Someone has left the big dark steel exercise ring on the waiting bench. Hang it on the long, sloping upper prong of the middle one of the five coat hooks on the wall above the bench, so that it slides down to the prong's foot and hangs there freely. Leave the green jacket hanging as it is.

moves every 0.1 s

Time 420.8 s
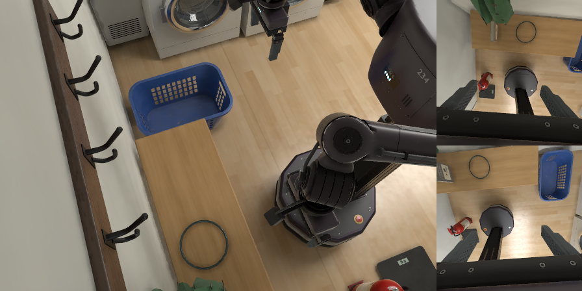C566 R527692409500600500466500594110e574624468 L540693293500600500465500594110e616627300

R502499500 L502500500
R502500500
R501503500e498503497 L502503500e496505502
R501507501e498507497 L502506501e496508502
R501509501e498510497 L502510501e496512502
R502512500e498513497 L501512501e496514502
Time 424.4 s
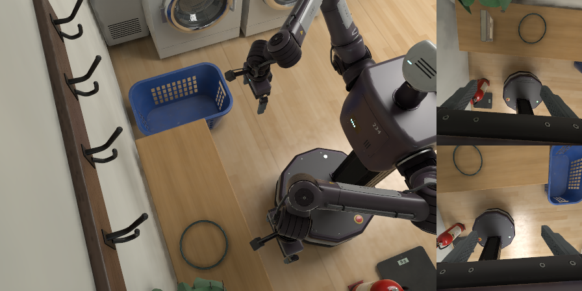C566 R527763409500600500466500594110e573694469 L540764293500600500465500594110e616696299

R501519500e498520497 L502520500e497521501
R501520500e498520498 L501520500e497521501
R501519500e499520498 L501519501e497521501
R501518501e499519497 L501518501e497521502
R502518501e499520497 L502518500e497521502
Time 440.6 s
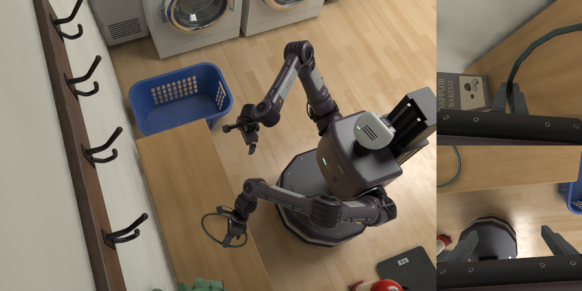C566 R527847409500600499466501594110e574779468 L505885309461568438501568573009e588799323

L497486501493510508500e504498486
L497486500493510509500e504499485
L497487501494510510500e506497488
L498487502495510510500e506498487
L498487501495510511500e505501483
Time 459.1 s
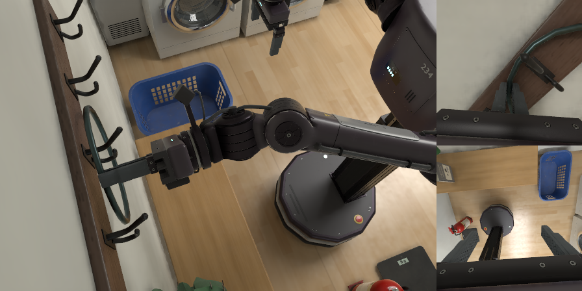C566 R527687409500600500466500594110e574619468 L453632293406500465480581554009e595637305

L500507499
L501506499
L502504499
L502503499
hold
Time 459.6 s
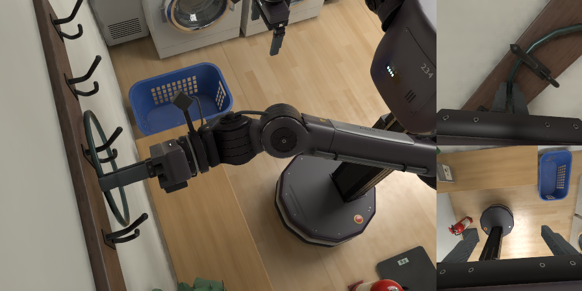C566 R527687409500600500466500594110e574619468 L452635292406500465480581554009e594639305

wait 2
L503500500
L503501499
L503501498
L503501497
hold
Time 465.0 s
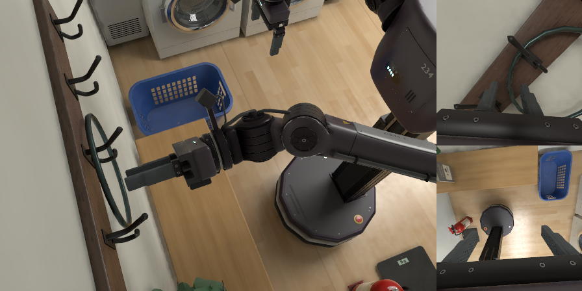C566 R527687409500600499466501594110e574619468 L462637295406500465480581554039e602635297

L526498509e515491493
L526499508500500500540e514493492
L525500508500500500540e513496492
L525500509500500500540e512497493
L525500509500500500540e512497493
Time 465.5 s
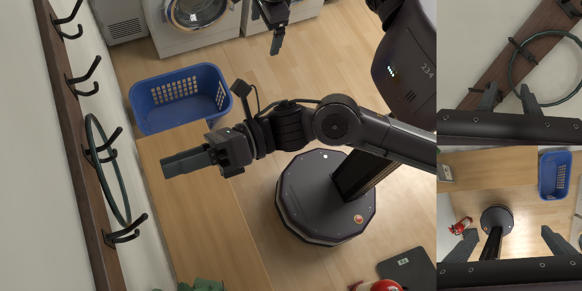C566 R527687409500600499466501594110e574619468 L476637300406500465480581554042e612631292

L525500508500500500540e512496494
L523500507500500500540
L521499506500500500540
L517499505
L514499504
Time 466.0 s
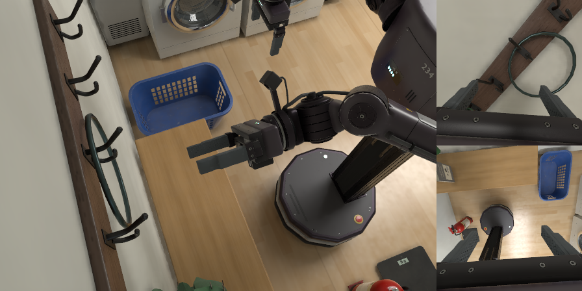C566 R527687409500600500466500594110e574619468 L487637303406500465480581554110e619629288

L510499503
L507499503
hold
hold
hold
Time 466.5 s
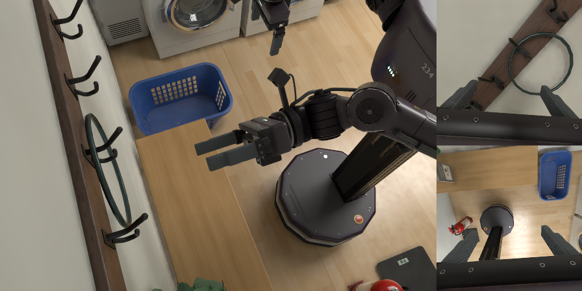C566 R527687409500600500466500594110e574619468 L490637305406500465480581554110e621629287

hold
hold
hold
hold
hold
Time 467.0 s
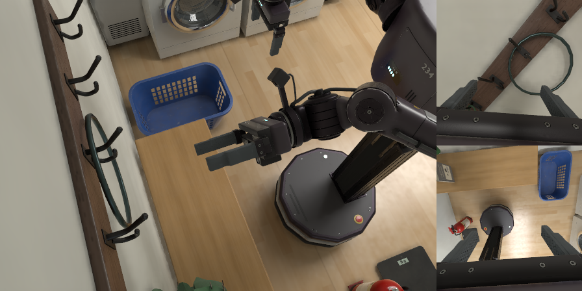C566 R527687409500600500466500594110e574619468 L490637305406500465480581554110e621629287

hold
hold
hold
hold
hold
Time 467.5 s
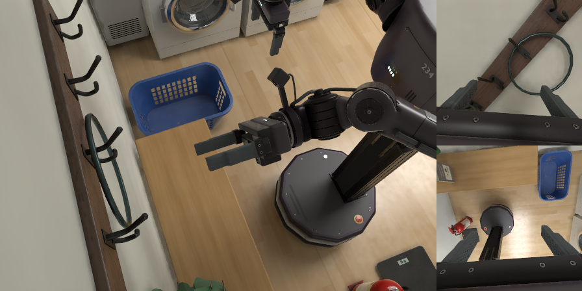C566 R527687409500600500466500594110e574619468 L490637305406500465480581554110e621629287

hold
hold
hold
hold
hold
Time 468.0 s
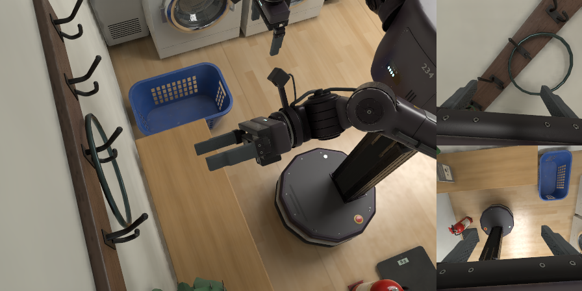C566 R527687409500600500466500594110e574619468 L490637305406500465480581554110e621629287

hold
hold
hold
hold
hold
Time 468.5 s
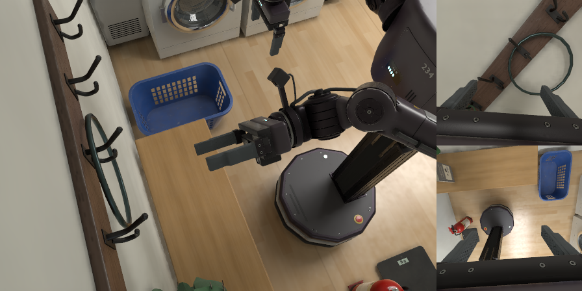C566 R527687409500600500466500594110e574619468 L490637305406500465480581554110e621629287

hold
hold
hold
hold
hold
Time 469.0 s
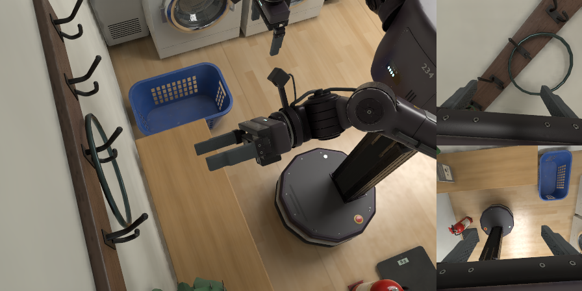C566 R527687409500600500466500594110e574619468 L490637305406500465480581554110e621629287

hold
hold
hold
hold
hold
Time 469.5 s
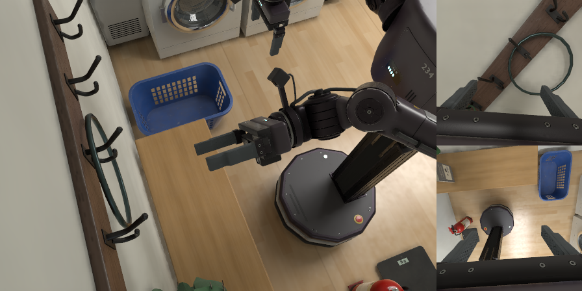C566 R527687409500600500466500594110e574619468 L490637305406500465480581554110e621629287

hold
hold
hold
hold
hold
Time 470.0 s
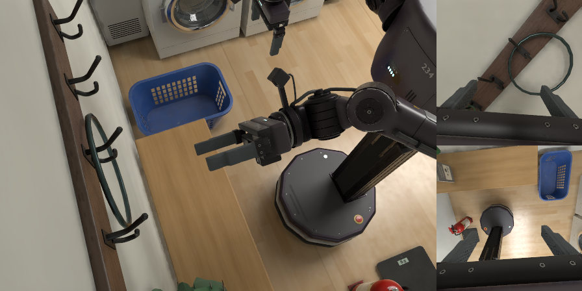C566 R527687409500600500466500594110e574619468 L490637305406500465480581554110e621629287

done
